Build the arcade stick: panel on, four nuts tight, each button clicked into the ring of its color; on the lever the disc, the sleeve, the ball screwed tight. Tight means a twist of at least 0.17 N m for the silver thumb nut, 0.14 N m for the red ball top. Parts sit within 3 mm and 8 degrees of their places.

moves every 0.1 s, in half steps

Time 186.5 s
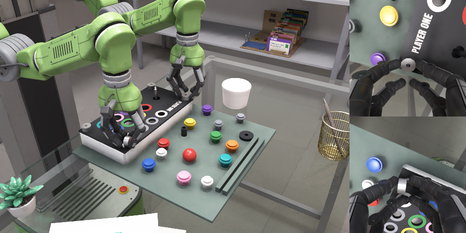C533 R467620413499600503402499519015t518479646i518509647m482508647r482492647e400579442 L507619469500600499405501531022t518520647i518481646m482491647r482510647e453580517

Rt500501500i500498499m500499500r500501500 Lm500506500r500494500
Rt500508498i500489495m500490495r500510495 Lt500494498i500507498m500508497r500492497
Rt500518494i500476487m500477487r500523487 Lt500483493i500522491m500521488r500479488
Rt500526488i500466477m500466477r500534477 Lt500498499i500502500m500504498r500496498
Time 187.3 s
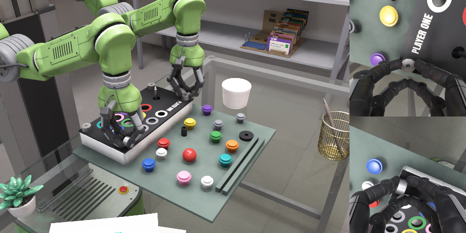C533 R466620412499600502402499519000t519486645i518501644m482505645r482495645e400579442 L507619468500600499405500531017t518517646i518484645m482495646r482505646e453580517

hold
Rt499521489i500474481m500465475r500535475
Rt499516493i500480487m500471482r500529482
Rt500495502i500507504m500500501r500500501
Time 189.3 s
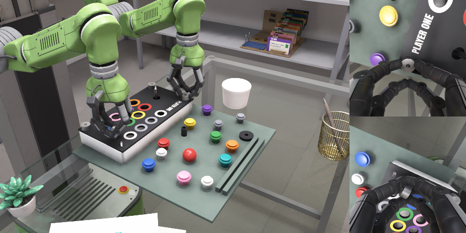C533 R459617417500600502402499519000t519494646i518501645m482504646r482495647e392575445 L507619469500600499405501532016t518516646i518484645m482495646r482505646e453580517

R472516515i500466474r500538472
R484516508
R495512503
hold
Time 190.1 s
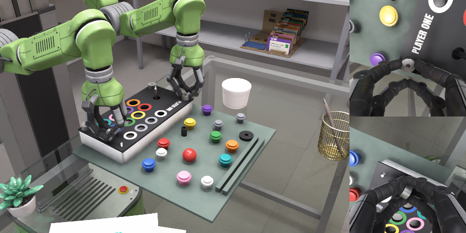C533 R456620419499600503402499518000t519493645i518504645m482507646r482493646e389577447 L507619469500600499405501532016t518516646i518484645m482495646r482505646e453580517

Rt499481501i500520502m500514500r500486500
R498500501t500481501i500522501m500517501r500480500
Rt500489500i500514500m500513500r500486500
Rt500497500i500507500m500508500r500492500
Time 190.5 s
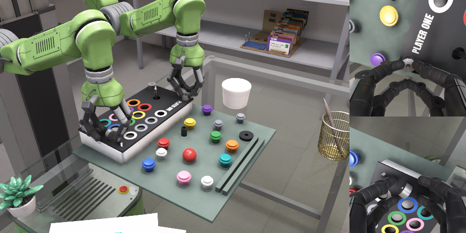C533 R456620419499600503402499518036t518473646i518525646m482524647r482475646e388577447 L507619469500600499405501532010t518514645i518487644m482497645r482503645e453580517

hold
hold
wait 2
R506492508500538500500
R514484513500576500500t500502500i500498500m500498500r500503500
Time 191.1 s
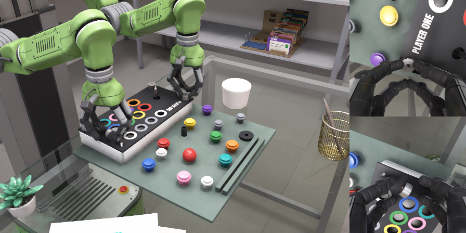C533 R457619420500600503405499530036t518474646i518526646m482526647r482474646e389576447 L507619469500600499405501532013t518515645i518486645m482496645r482504645e453580517

R516486514500590500500t500504499i500495499m500494499r500506499
R514492513500584500500t500502500i500498500m500498500r500502500
R503496510500552500500t500504499i500494499m500494499r500506499
R496498509500518500500t500499501i500501501m500501501r500499501
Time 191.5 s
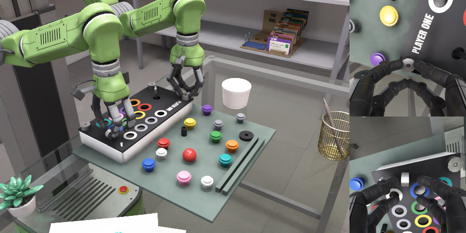C533 R460617423501600503435499576029t518478646i518522646m482522646r482478646e390571447 L507619469500600499405501532014t518516645i518485645m482496645r482505645e453580517

R491498509
R490496510
R490494510i500501500
R491494509m500501500r500499500
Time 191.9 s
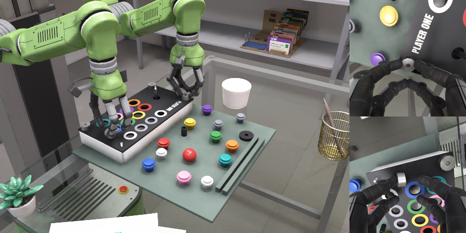C533 R458617425501600502436499577031t518476647i518523647m482523647r482477647e388571448 L507619469500600499405501531016t518516645i518484645m482496645r482505645e453580517

R494496510
R496498509
R496498505
hold
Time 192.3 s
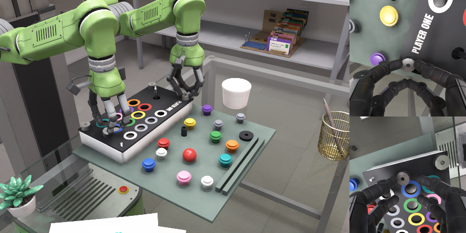C533 R457616426501600502436499577031t518476647i518523647m482524647r482476647e387571448 L507619469500600499405501531016t518516645i518484645m482496645r482505645e453580517

hold
hold
R506506494
R512514489
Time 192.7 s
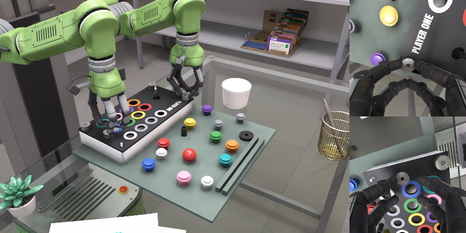C533 R457617426501600503436499577031t518476647i518523647m482524647r482476647e387571448 L507619469500600499405501531016t518516645i518484645m482496645r482505645e453580517

R509520491
R503520496 Lt501475488i499536479
R500512500
Li500528483m500535475r500465475
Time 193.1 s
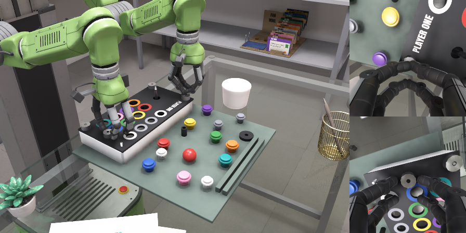C533 R459620424501600502436499577031t518476647i518523647m482524647r482477647e389572447 L507618469501600498405501531000t519506642i518498638m482495646r482502644e453579517

L496510502501500502500t500485492i500519490m500538473r500466476
Lr500467477
Lt499507506i500492508m500502500r500503503
Lt499509506
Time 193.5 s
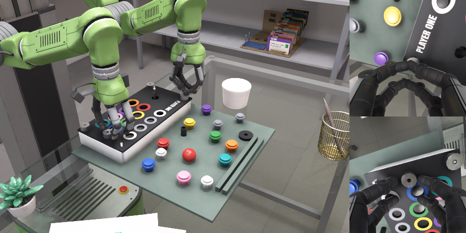C533 R459620424501600502436499577031t518476647i518523646m482524647r482477647e389573447 L508618469501600498405501531000t519504642i518495641m482493648r482501645e453579517

Lt499511505i500494506
Li500502502
Lt500506502i500505500
R498506501t500501500m500499500r500501500 Li500506500
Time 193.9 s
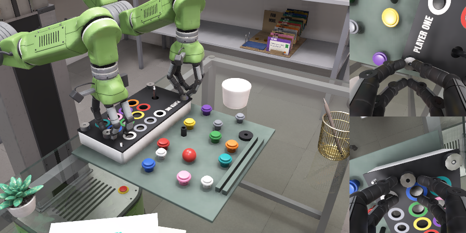C533 R459620425501600502436499577031t518476647i518523646m482524647r482476647e389573447 L507617468500600497405501531008t518514646i518490647m482493648r482506647e453579517

Rt500506500i500495500m500495500r500505500 Li500505499m500504499r500497499
Lt500489496i500517492m500519490r500481490
Rt500506500m500495500r500505500 Lt500478490i500529482m500532479r500468480
Rt500506500i500495500m500495500r500505500 Lt500473485i500535475m500539471r500462472
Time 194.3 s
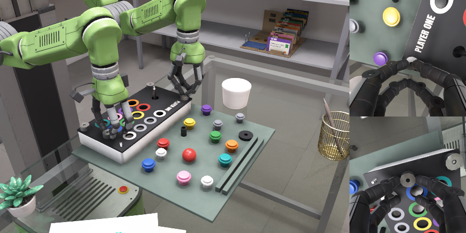C533 R459620424501600502436499577021t518482647i518519646m482519647r482480647e388573448 L507617468500600497405501531000t518512645i518496645m482495647r482503646e453579517

Rt500505500i500495500m500495500r500505500 Lm500538472
Rt500505500m500495500r500505500 Lt500480488i500527482
Rt500506500i500495500m500495500r500505500 Lt500505503i500493506m500502499r500504502
Rt500506500i500494500m500495500r500505500 Lt500508503i500494506
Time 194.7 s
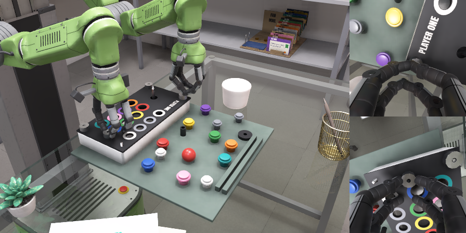C533 R459620424501600502436499577015t518487647i518518647m482514647r482486647e389572447 L508618468500600497405501531000t518507643i518498642m482493648r482498642e453579517

Rt500501500i500499500m500495500r500505500 Lt500508504i500496505
Rt500500499m500495500r500505500 Li500502501r500502502
Rm500495500r500505500 Lt500495499i500511494m500517492r500487494
Rm500495500r500505500 Lt500485493i500526484m500530482r500472483
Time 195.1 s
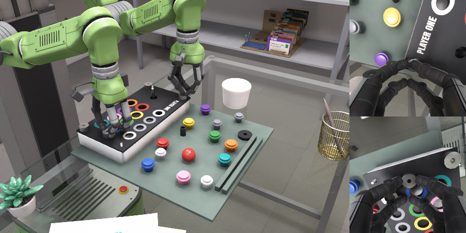C533 R458620425501600502436499577018t518486647i518519647m482508647r482492647e389572447 L507618469500600497405501531000t518510644i518495646m482495647r482505647e453579517

Rt500506498i500492498m500494498r500506498 Lt500477487i500534475m500539471r500462472
Rt500517493i500477491m500480489r500520489 Li500531478
Rt500526486i500465481m500468478r500531478 Li500528482m500536473
Rt500499501i500501501m500500501r500500501 Lt501480489i500525485
